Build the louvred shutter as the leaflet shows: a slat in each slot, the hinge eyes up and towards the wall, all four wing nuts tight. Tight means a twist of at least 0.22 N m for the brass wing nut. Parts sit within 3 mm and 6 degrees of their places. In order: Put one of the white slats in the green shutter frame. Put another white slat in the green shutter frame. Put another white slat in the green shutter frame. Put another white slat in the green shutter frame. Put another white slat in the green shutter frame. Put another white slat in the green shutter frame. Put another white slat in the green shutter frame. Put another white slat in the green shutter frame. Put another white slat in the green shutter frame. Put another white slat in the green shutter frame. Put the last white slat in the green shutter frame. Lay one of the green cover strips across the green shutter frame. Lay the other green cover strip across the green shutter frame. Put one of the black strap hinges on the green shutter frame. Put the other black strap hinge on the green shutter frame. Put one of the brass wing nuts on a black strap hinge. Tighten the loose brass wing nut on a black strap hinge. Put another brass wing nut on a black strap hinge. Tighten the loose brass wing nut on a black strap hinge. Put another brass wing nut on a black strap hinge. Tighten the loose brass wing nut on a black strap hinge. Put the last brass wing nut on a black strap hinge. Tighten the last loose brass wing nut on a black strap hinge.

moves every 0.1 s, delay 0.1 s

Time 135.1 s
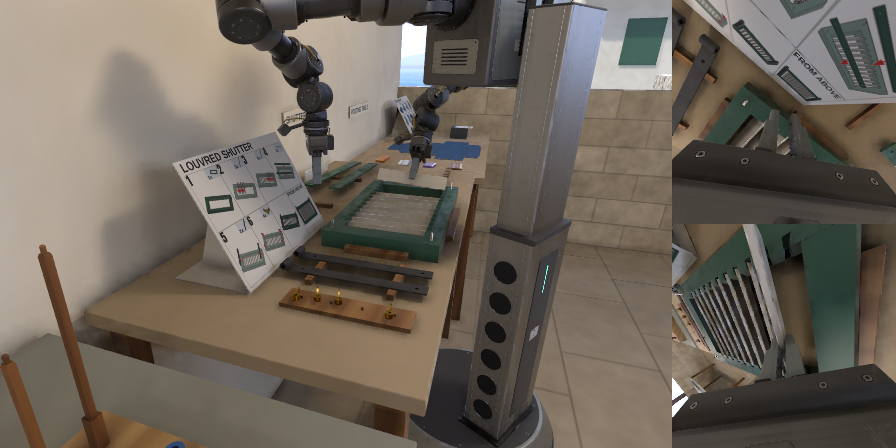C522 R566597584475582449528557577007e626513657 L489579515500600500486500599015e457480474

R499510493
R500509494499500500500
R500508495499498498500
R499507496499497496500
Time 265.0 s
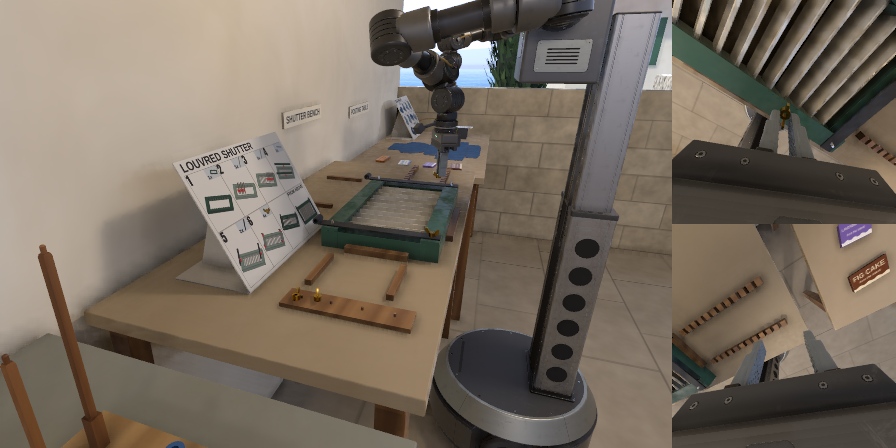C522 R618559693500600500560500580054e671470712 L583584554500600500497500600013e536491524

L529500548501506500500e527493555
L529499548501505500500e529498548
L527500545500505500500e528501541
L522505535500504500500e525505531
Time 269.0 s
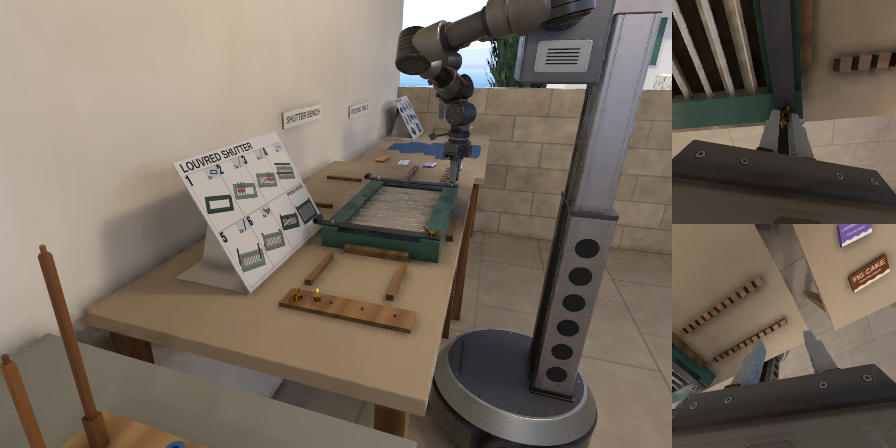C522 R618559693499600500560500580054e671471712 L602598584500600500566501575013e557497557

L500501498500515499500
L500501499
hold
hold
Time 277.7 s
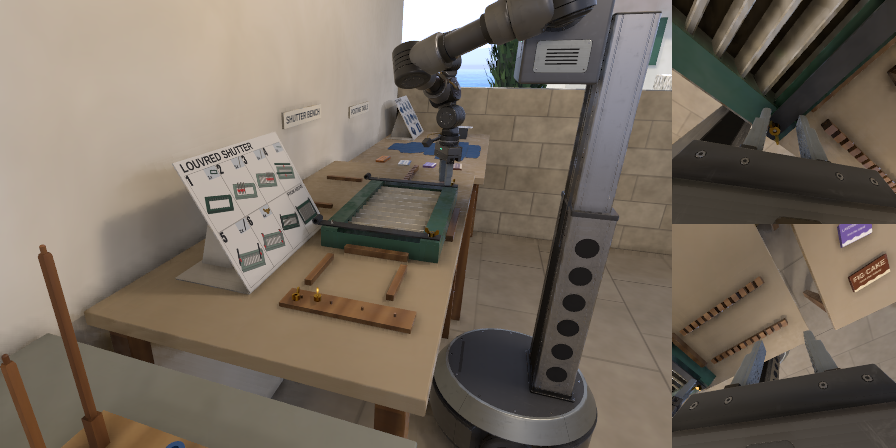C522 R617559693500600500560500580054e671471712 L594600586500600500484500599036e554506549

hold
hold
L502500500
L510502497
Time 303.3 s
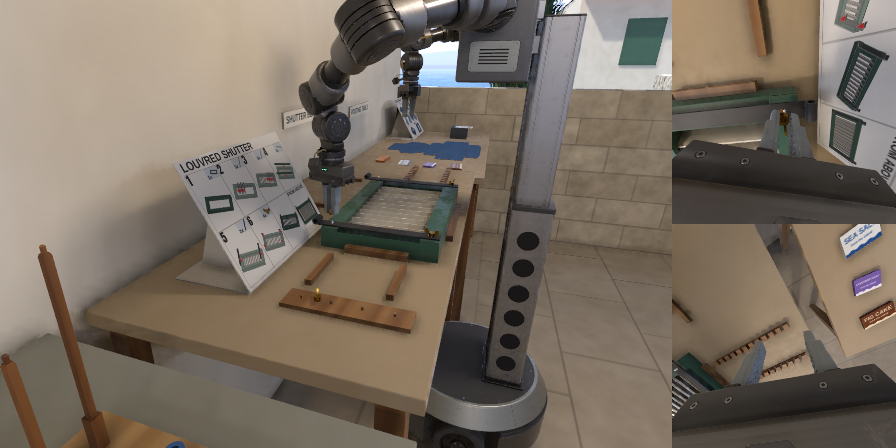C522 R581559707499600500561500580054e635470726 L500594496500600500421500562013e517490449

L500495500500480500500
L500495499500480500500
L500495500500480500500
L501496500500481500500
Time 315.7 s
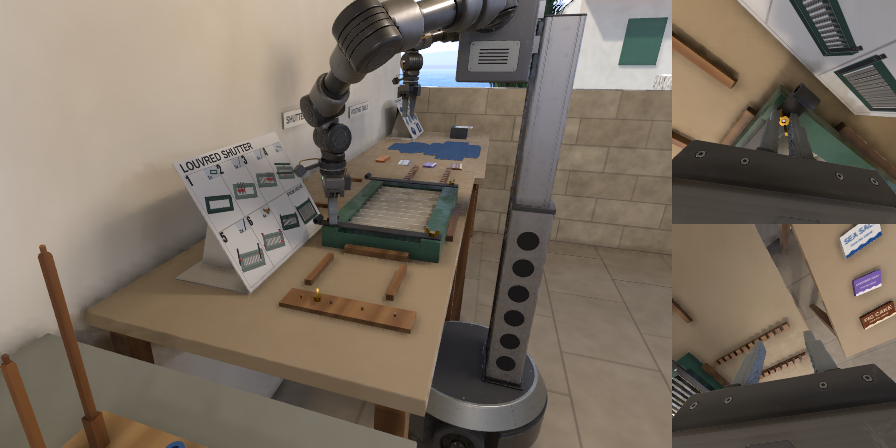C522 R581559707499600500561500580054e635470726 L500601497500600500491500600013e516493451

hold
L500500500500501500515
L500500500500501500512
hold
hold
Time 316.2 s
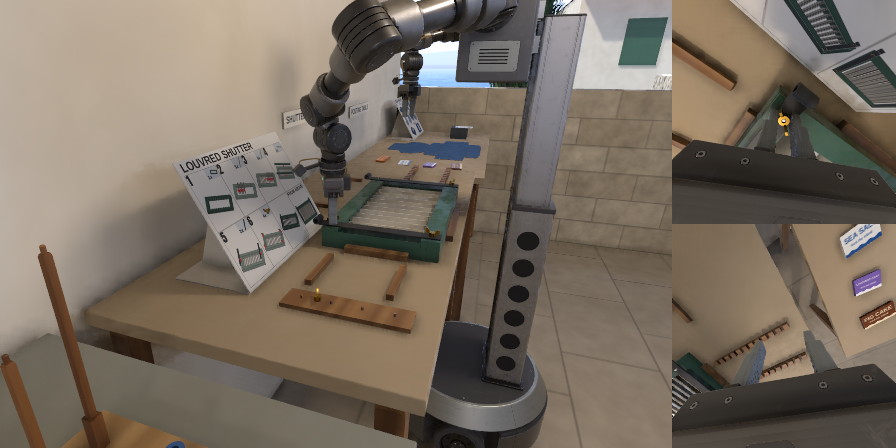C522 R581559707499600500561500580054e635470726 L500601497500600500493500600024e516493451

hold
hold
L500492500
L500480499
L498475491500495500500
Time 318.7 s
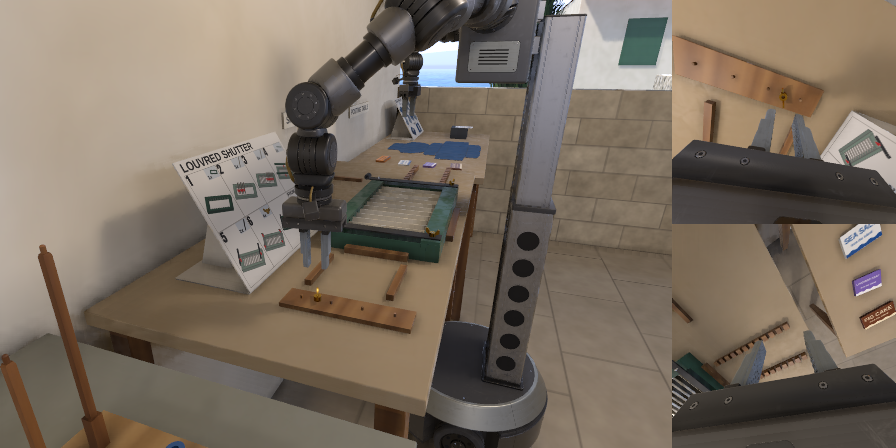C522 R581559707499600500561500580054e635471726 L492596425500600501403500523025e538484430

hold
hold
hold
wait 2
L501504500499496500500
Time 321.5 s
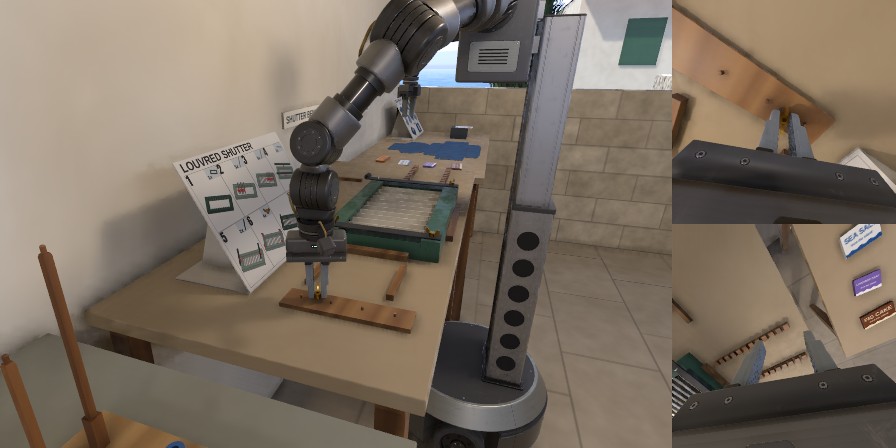C522 R581559707500600500561500580054e635470726 L493610424500600500400500498013e533494435

L513477539
L514482549500501500500
L513484552
L514486554501501499500
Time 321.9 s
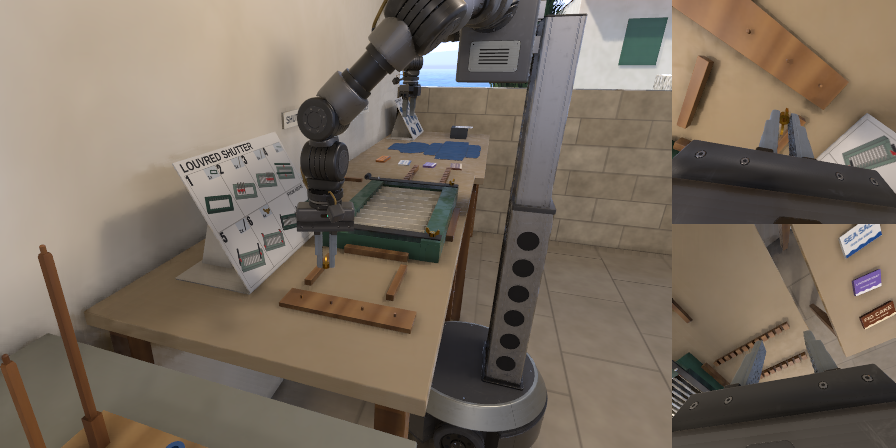C522 R582559707499600500561500580054e635470726 L497601440499600499400499499013e537486430

L516487555501501499500
L518490556
L518492557500501500500
L517493557500502500500e482506514
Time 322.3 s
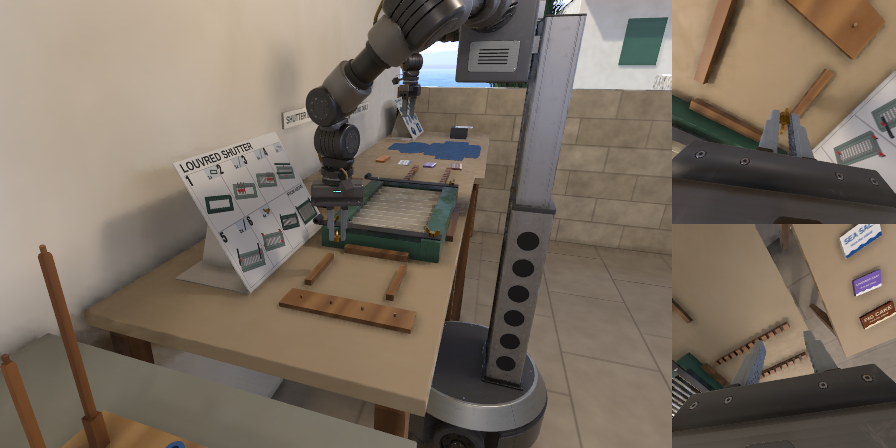C522 R581559707500600500561500580054e635470726 L504596462500600500400500500013e537485430

L515493557
L513493555
L512493555500501499500
L512493555
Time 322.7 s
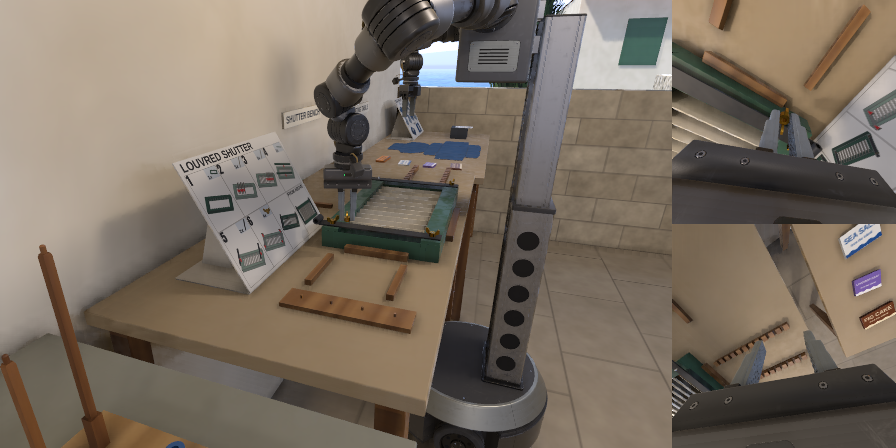C522 R581559707500600500561500580054e635470726 L510593485500600500400500502013e529488437

L512493555500501500500e468512537
L515492555500501500500
L516492554
L517493555500501499500
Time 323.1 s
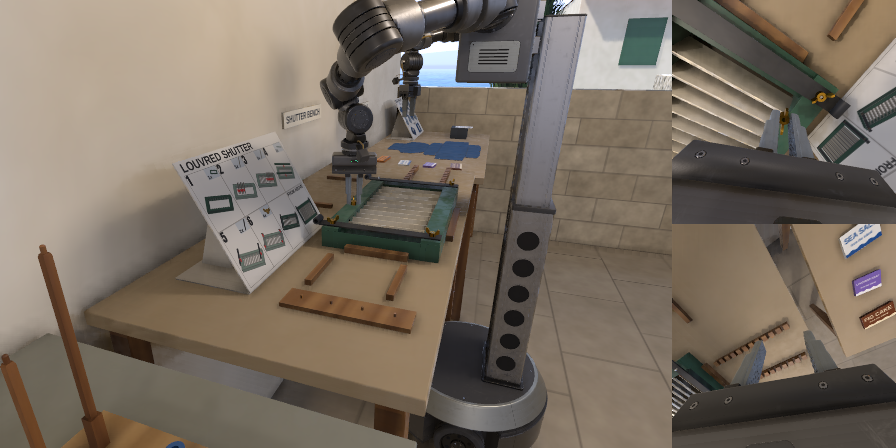C522 R581559707500600500561500580054e635470726 L515590507500600500400500503013e517493451

L517494556e468507558
L515494557500501500500e466496568
L512494556500502500500e470491570
L512494556e476489571
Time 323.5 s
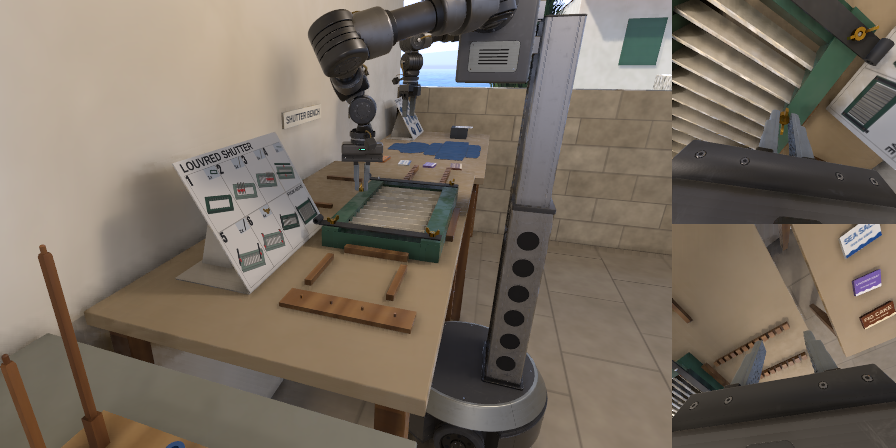C522 R581559707499600500561500580054e635470726 L521588530500600500400500505013e504496474

L515494555e482488572
L516495555500501500500
L518497555e496495570
L518498555e501493570
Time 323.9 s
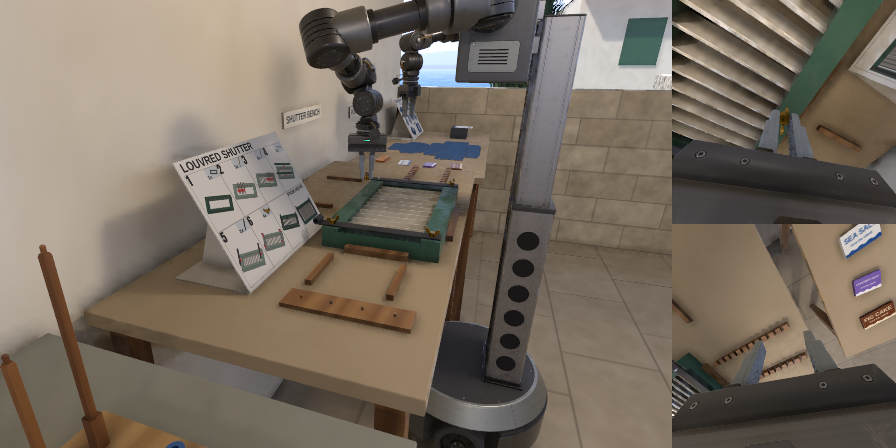C522 R581559707500600500561500580054e635470726 L526586552500600500400500506013e496492503

L517498555500501500500e506493567
L516498557
L514497556501501500500
L515498555501501500500
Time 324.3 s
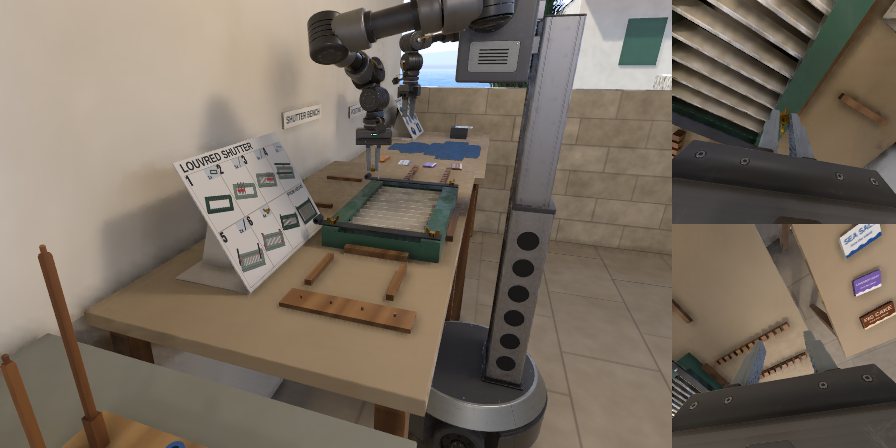C522 R581559707499600500561500580054e635470726 L533585575500600499400500507013e498490530

L516500554
L516501552500502500500
L516501549e523499545
L512506541
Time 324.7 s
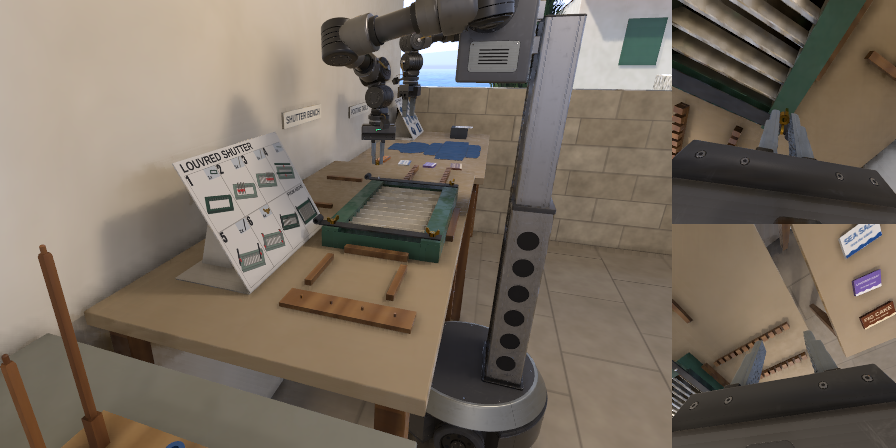C522 R581559707500600500561500580054e635470726 L539585596501600499400501509013e505492550

L508512531
L504514516
L501511506
L499507501
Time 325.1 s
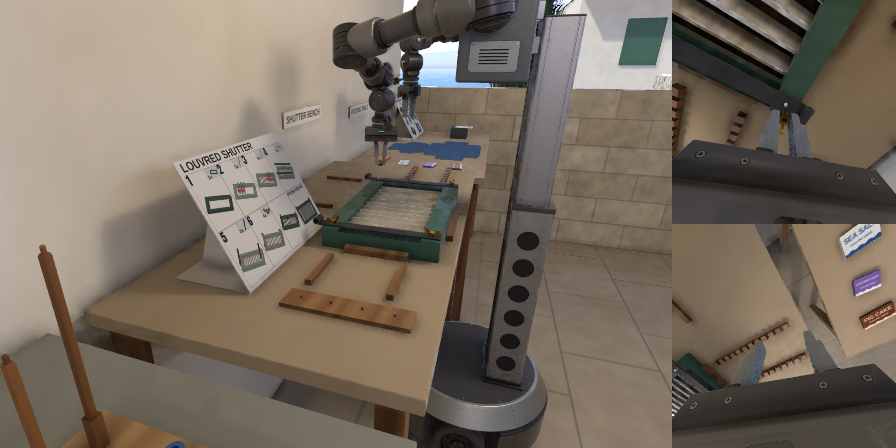C522 R581559707499600500561500580054e635470726 L542589607500600499400500510013e512494561

hold
L500500500
hold
hold
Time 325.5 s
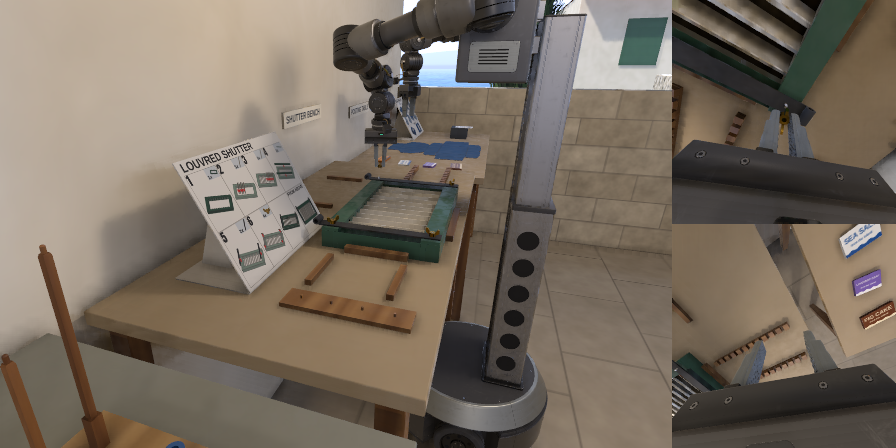C522 R581559707499600500561500580054e635470726 L542591608500600500400500510013e513495561

hold
hold
hold
L500501499
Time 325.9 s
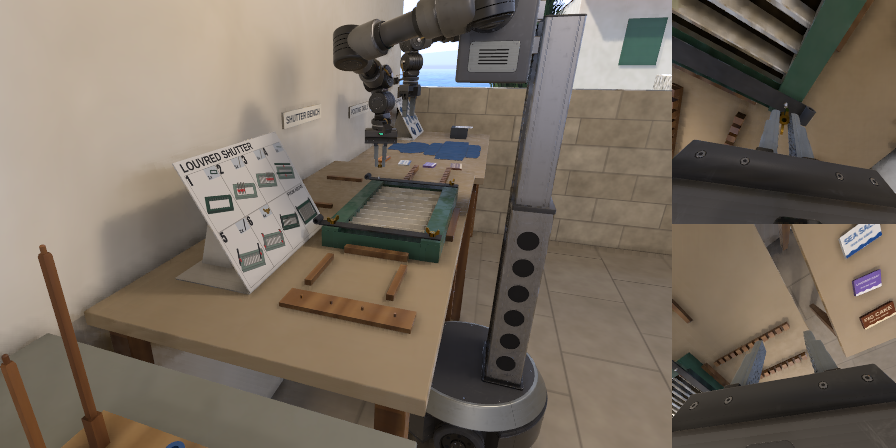C522 R581559707499600500561500580054e635470726 L542591608500600500400500510013e513495561

L500508500
L499516500
L499518499
L499515499
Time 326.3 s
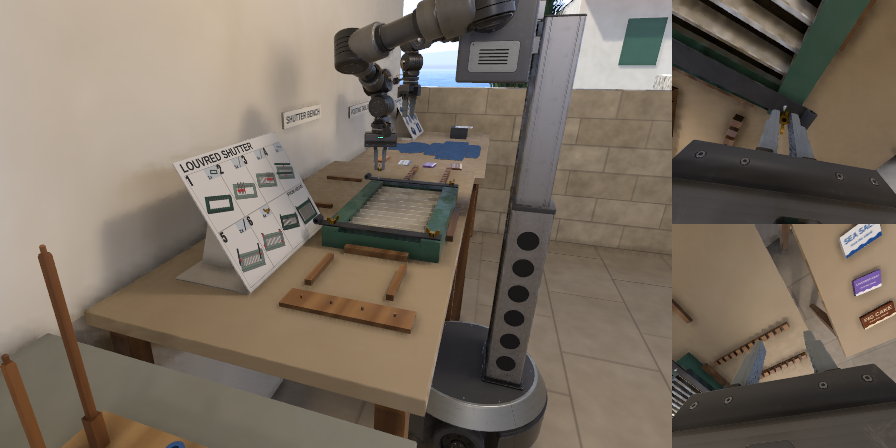C522 R581559707499600500561500580054e635470726 L541595608501600499400501510013e514497561

L500508500
L501504500
L500502500
hold
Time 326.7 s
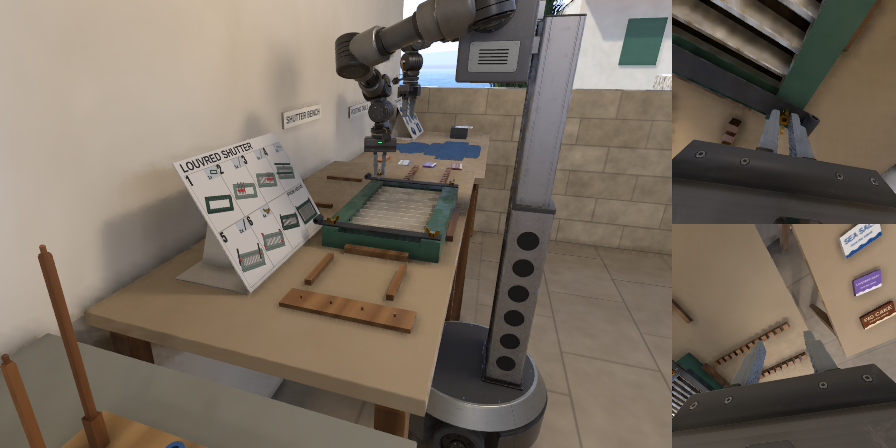C522 R581559707499600500561500580054e635470726 L541598608500600500400500510013e515500561

L499501499
L500501498
L501502499
L502501500
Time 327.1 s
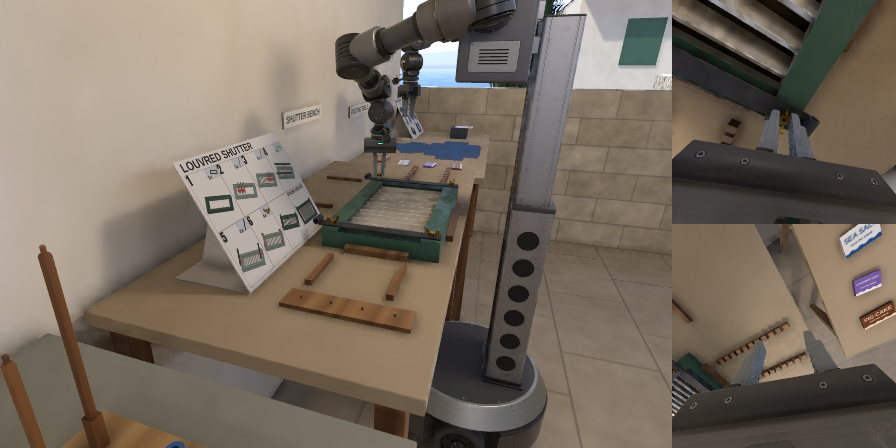C522 R581559707499600500561500580054e635470726 L541599607500600500400500510013e515501561

L501501501
L501501501500502500500
L501501501500511500500
L501501500501521500500
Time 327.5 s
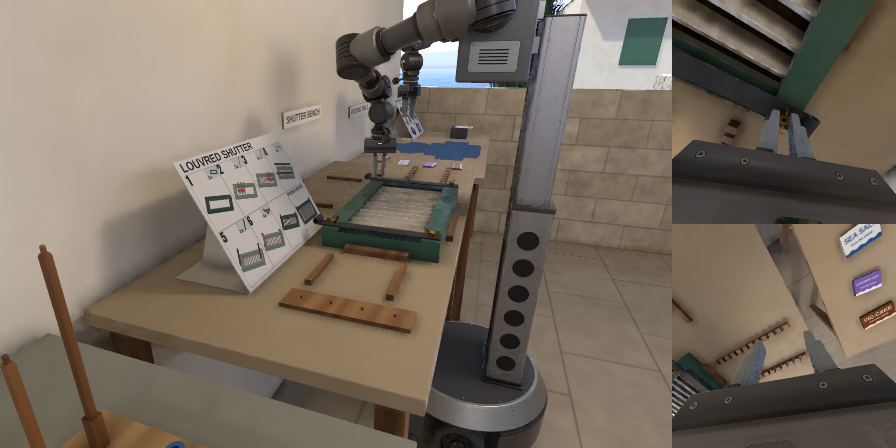C522 R581559707499600500561500580054e635470726 L541599607500600500401500512013e515501561

L501501500501527500500
L501500500500528500500
L501500500500528500500
L501501500500528500500
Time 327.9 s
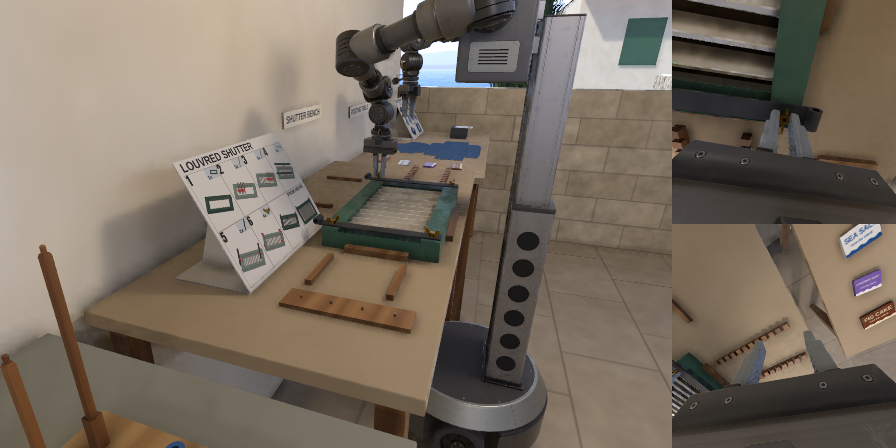C522 R581559707500600500561500580054e635470726 L541599607500600500412500547013e515499562

L501501499500528500500
L501501499500526499500
L501501499500517499500
L501500500500507500500
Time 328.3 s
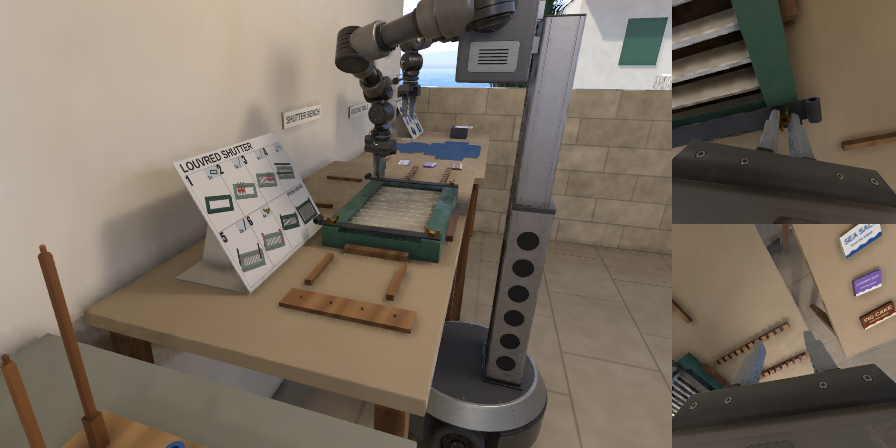C522 R581559707500600500561500580054e635470726 L541600607500600500434500575014e515496564

hold
hold
L501499500500500500523
hold
hold
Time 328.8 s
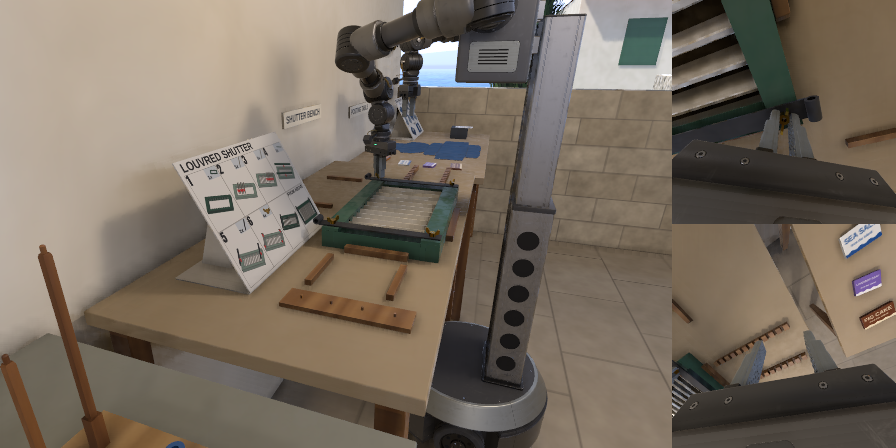C522 R581559707500600500561500580054e635470726 L541600607500600500437500578013e515496564

hold
L500500499
hold
L500500498
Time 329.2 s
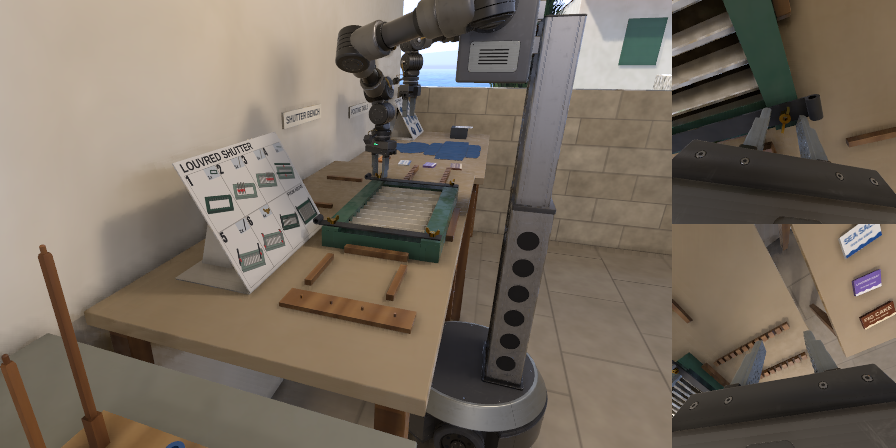C522 R581559707499600500561500580054e635470726 L542600607500600500437500578036e515496564

L502498495
L508497496500498500500e500507497
L516498502500496500500e505512501
L521499500500494500500
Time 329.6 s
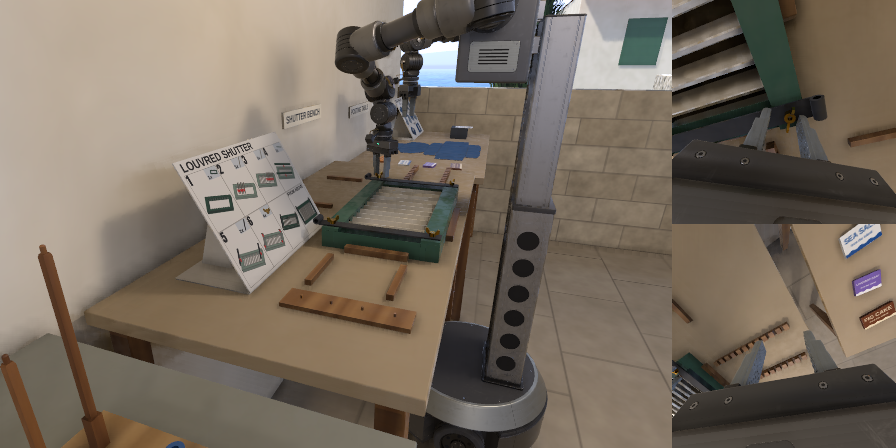C522 R581559707499600500561500580054e635470726 L544599606500600500435500576036e515496563

L520499491500493500500
L512500480499493499500
L498500475499493499500
L484500479500493500500
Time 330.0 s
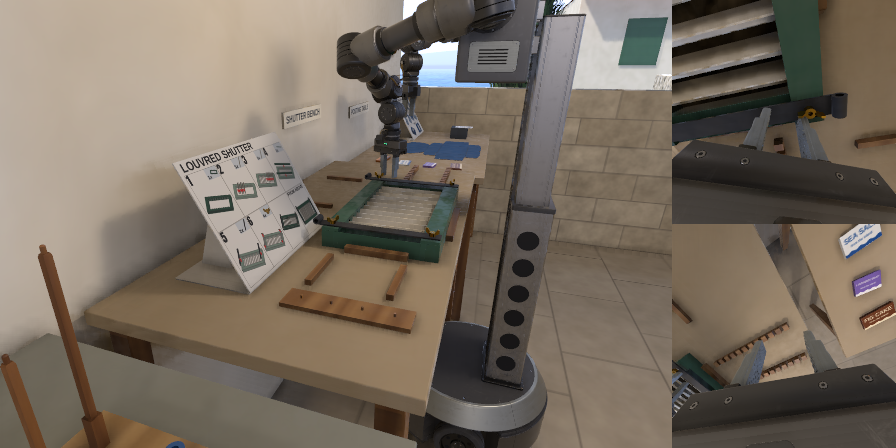C522 R581559707499600500561501580054e635471726 L550599603500600500429500570037e515500563

L476500488500493500500
L478501502500493500500
L488501516500493500500
L499501523499493501500
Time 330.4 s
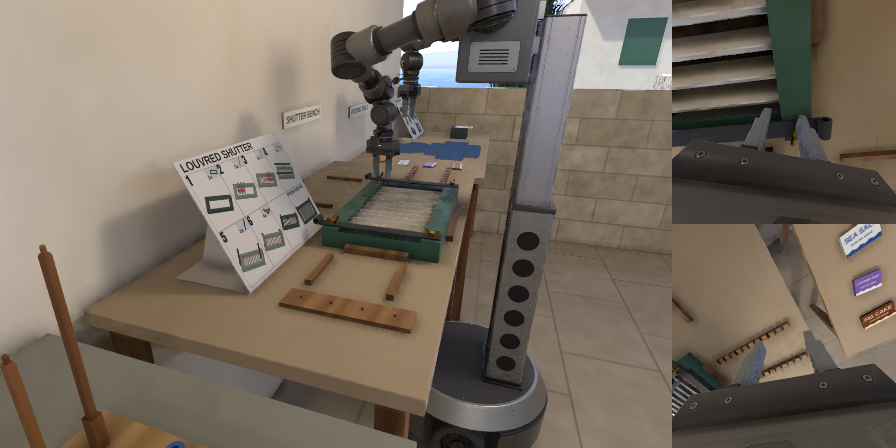C522 R581559706499600500561500580054e635471726 L542599600501600500423500563036e511500556

L510501526500493501500
L520501519500493500500
L525499508501493500500
L521499493501493500500
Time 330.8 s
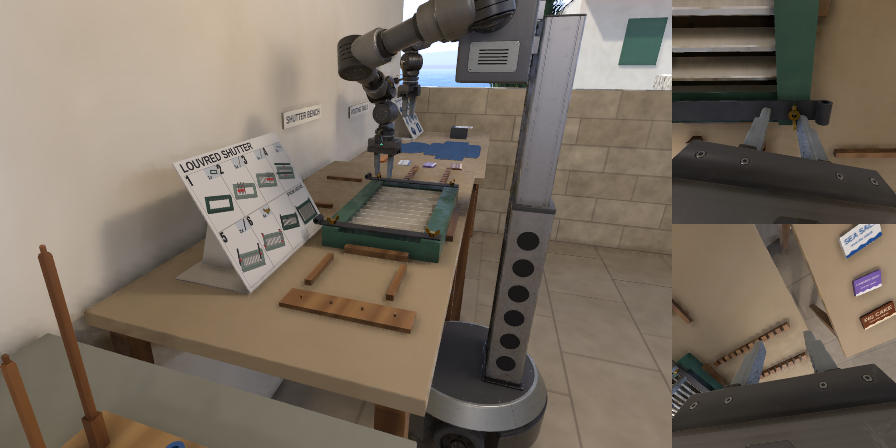C522 R581559707500600500561500580054e635471726 L545599608499600500416500555038e516502563

L514500479500494499500e495503492
L500500475500493499500
L487501474499493500500
L480502486499493500500
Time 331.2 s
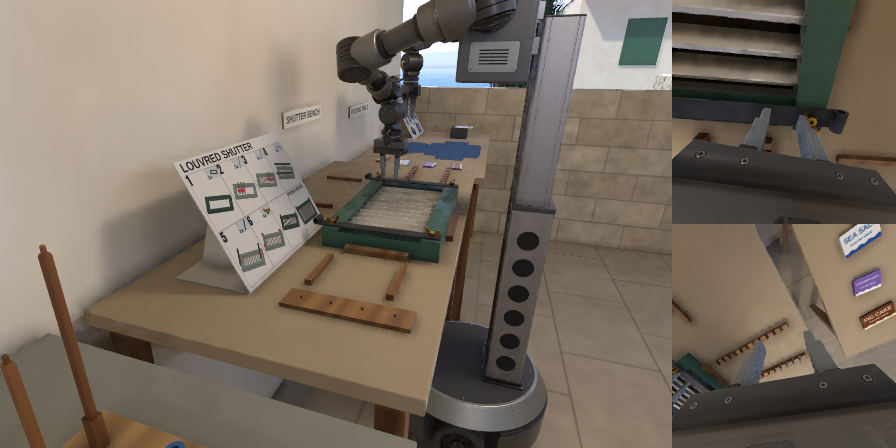C522 R582559707499600500561501579054e635471726 L549599602500600501412500547036e515503561

L478502502499493500500
L485501517500493500500
L497501526500493500500
L510501526500493500500
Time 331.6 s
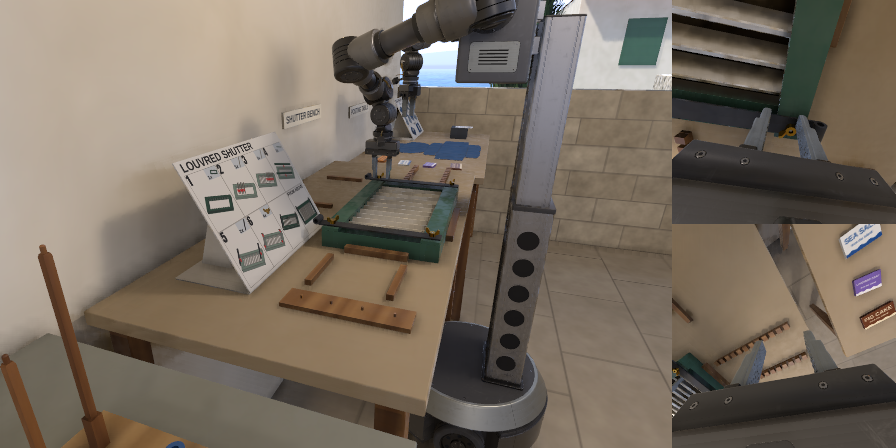C522 R581559707500600500561500580054e635471726 L542600603500600500408500539036e513503557

L519500521500493500500
L522500508501494500500e511501513
L522500492501494500500e503500503
L514499479500493500500e494501492
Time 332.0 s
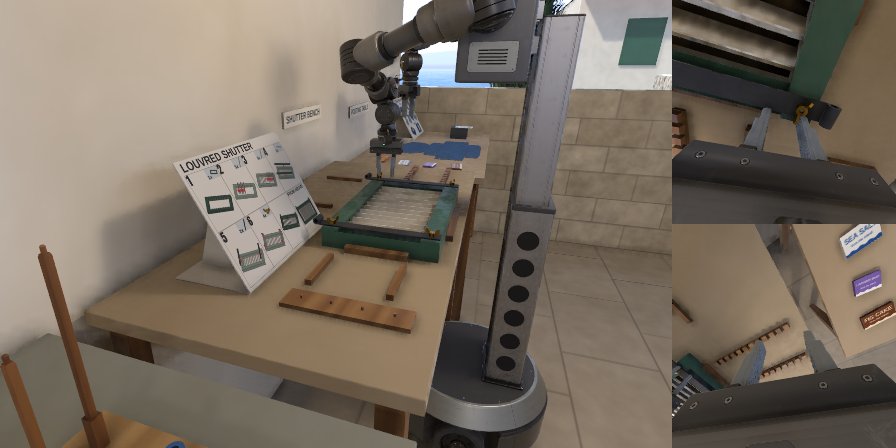C522 R581559707500600500561500580054e635471726 L548600610500600500405500530037e518504564

L503499473500493499500e488502483
L488499475500493500500
L476499487500493500500
L477500504499493499500
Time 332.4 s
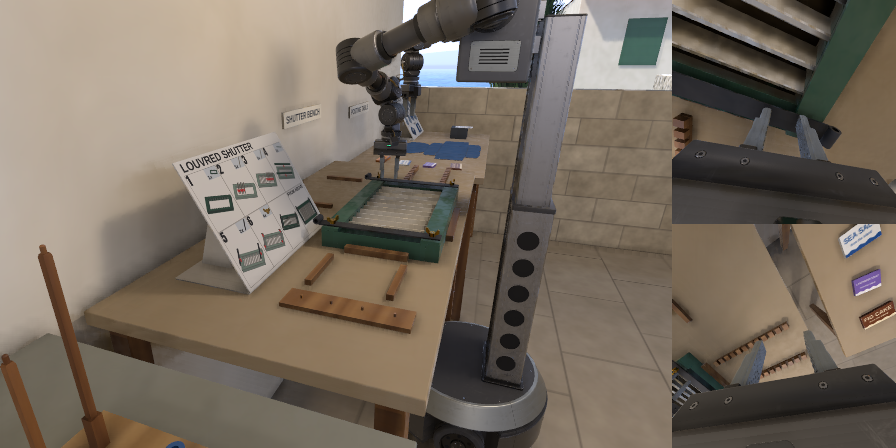C522 R582559707499600500561501580054e635470726 L548600601499600501402499521036e515504559

L484501519499493500500
L498501527500493500500
L509499527500493500500
L518498518500493500500
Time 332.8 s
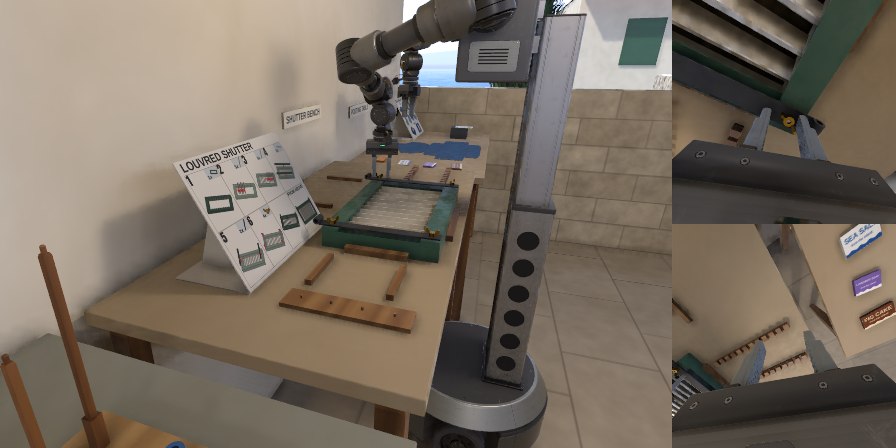C522 R581559707500600500561500580054e635470726 L543600608500600500401500511037e515504560

L523499505501494501500
L522500491501494500500
L515500480501494499500
L501499475500493499500
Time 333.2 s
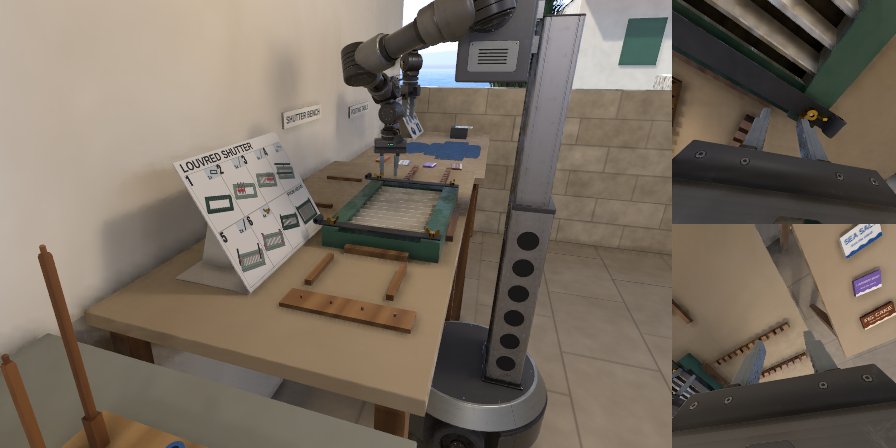C522 R581559707500600500561500580054e635470726 L550600610499600500400499502037e520506565

L489499478499493499500
L481500491499493500500
L480501505500493500500
L483502517500493500500e503495508
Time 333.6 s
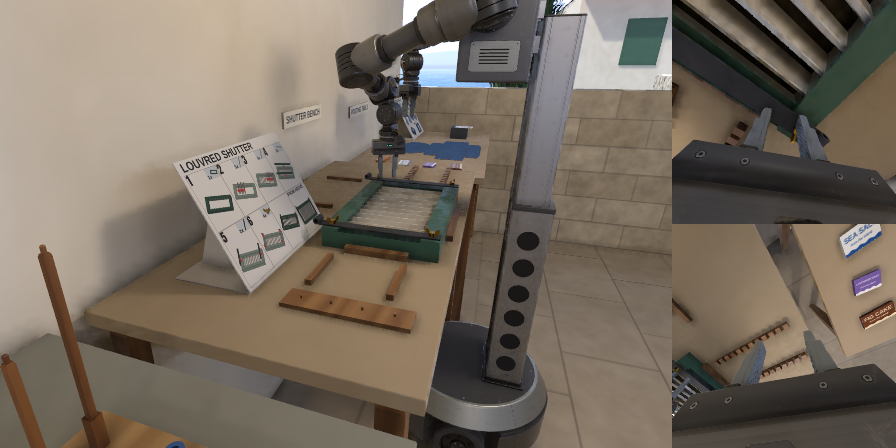C522 R582559707499600500561500580054e635470726 L547599603500600500400500493036e515507558

L489501528501493500500
L496501528501495500500
L499500516500497501500
hold
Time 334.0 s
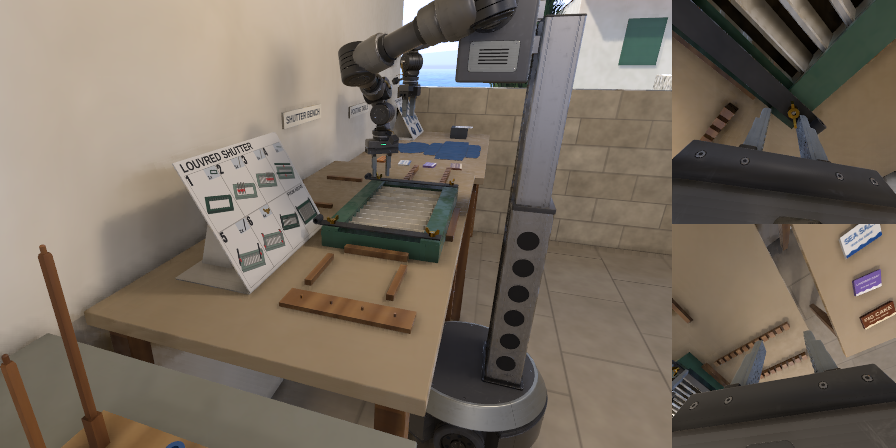C522 R581559707500600500561500580054e635470726 L543600612501600500401501484037e518505562

hold
hold
L500500499
hold
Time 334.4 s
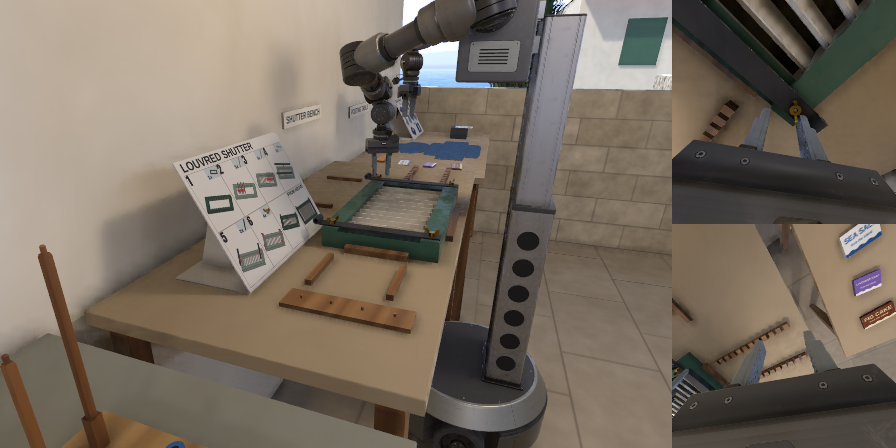C522 R581559707499600500561500580054e635470726 L543600612500600500401500483036e518505563

L499501497
L495503487
L494503484500500500463
L496502489
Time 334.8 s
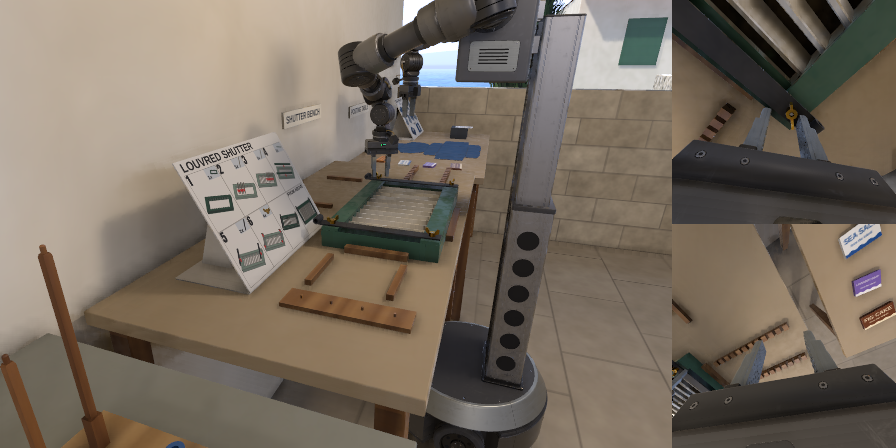C522 R582559707499600500561501580054e635470726 L542601609500600500401499483036e517506561

hold
L500500500
hold
hold
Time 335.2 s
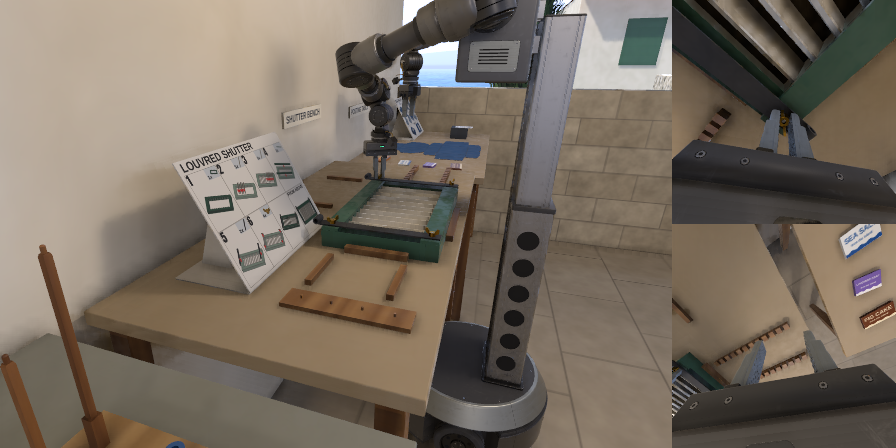C522 R581559707500600500561500580054e635470726 L541601607500600500401500484013e516506559

L501500501501510500500
L501500501501529499500
L501500500500544499500
L501501500500550500500e500484510
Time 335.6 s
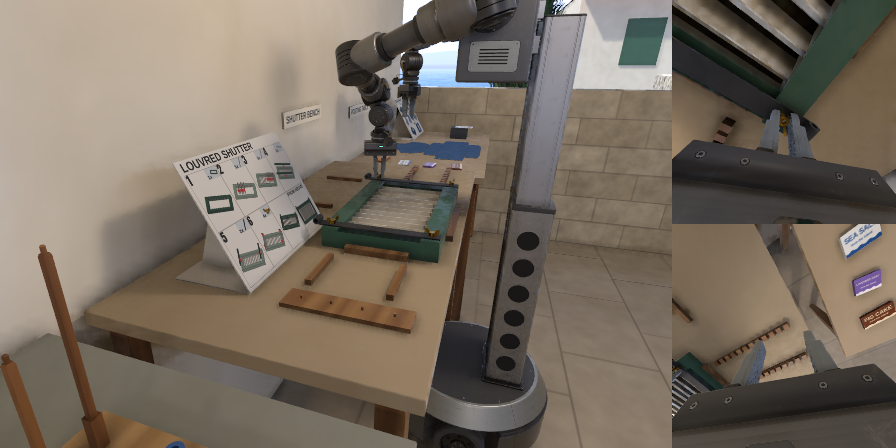C522 R581559707499600500561500580054e635470726 L541601607500600500400500509013e515505559

L501501500500550500500
L501500500500550500500
L501500500500550500500e501494505
L501500500500550500500
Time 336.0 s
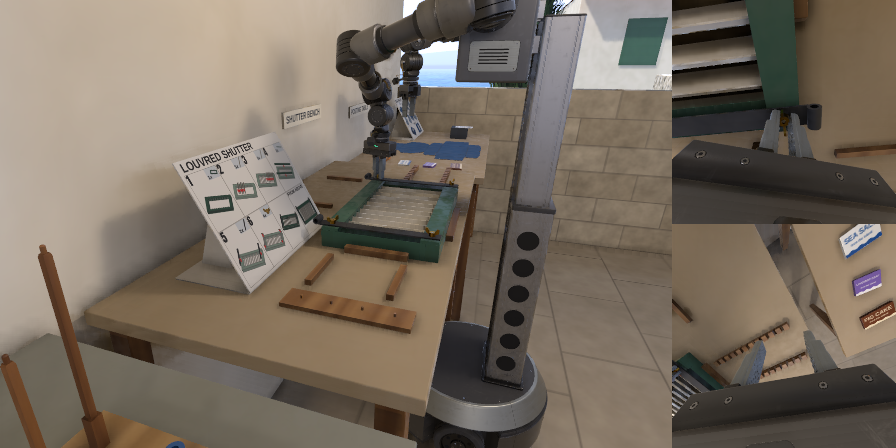C522 R581559707500600500561500580054e635470726 L541601607500600500429500571013e515499563

L501500500500540500500e501499502
L502500500500521500500
L502500499500507500500
hold
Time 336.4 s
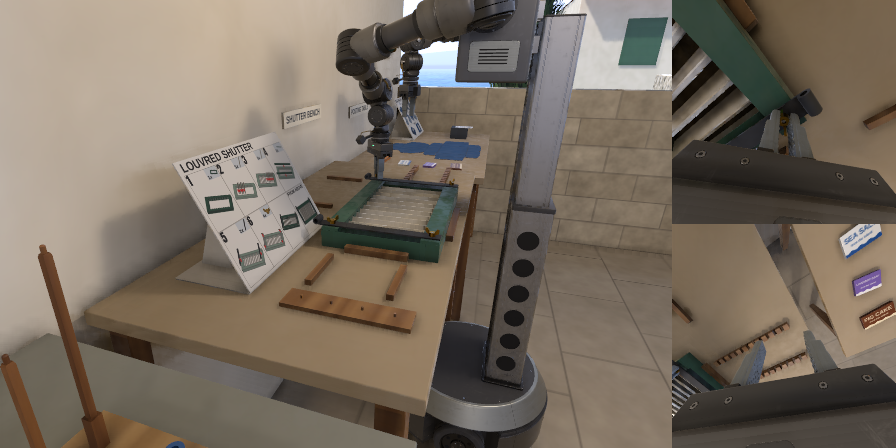C522 R581559707500600500561500580054e635470726 L541601607500600500467500594013e515498564

hold
L502500499500517500500e500504498
L502500499500534500500
L502500499500543499500e500503499
